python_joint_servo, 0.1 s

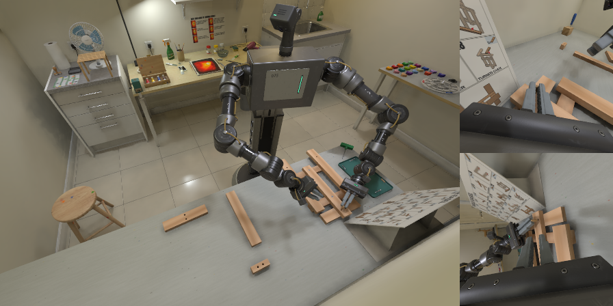R joints 73 16 -92 73 -29 11 -45, 623 65 146, 14 81 -57, 24 -59 -77, 12. L joints 62 46 -108 86 17 1 -108, 639 211 73, 65 -66 -37, -71 -71 0, 6. Torso joints 787. Base. Camera 1090 -366 975, -69 5 -73, 9 100 -2
right.servo_j([1.278, 0.284, -1.601, 1.282, -0.510, 0.189, -0.787])
right.gripper.move(0.012)
left.servo_j([1.088, 0.810, -1.890, 1.505, 0.292, 0.019, -1.883])
left.gripper.move(0.006)
torso.move(0.787)
base.move(0.000, 0.000, 0.000)

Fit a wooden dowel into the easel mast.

right.servo_j([1.278, 0.284, -1.601, 1.280, -0.510, 0.190, -0.788])
right.gripper.move(0.013)
left.servo_j([1.077, 0.801, -1.888, 1.488, 0.299, 0.025, -1.885])
left.gripper.move(0.000)
